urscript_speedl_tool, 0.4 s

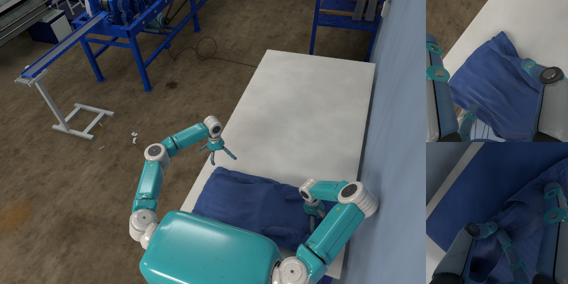R 325 1348 723, 21 97 -8, -90 23 37, 3, tips 0 -8 123, 84 0 117, 0 8 123, -90 0 114. L -110 1229 1030, 1 100 -1, 39 0 92, 92, tips 0 53 124, 95 0 109, 0 -52 123, -95 0 109. Base. Camera 1425, -8 74 67, 99 11 0

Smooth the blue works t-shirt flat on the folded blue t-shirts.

speedl(in_tool([-0.002, -0.002, 0.000, 0.00, 0.00, 0.00]), a=5) # right
rq_move(248) # right
set_thumb([0.000, 0.000, 0.000]) # right
set_index([0.000, 0.000, 0.000]) # right
set_middle([0.000, 0.000, 0.000]) # right
set_ring([0.000, 0.000, 0.000]) # right
speedl(in_tool([-0.001, 0.001, 0.000, 0.00, 0.00, 0.00]), a=5) # left
rq_move(69) # left
set_thumb([0.000, 0.000, 0.000]) # left
set_index([0.000, 0.000, 0.000]) # left
set_middle([0.000, 0.000, 0.000]) # left
set_ring([0.000, 0.000, 0.000]) # left
set_base([0.000, 0.000, 0.000])
